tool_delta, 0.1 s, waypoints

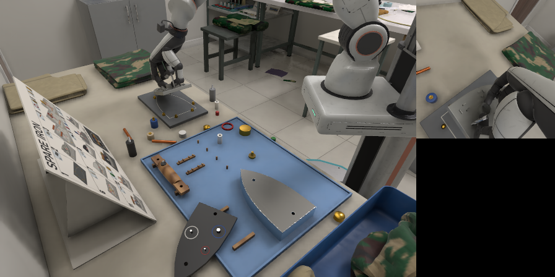R -147 465 910, 19 94 -27, -80 31 52, 10, tips 25 44 155, 26 86 157, 9 64 89, -14 61 79, -31 59 72. Base. Camera 551, -1 61 79, 100 2 0

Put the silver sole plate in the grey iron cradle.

R500499506495498500490t503517493i502482490m500499501r500500500l501500500
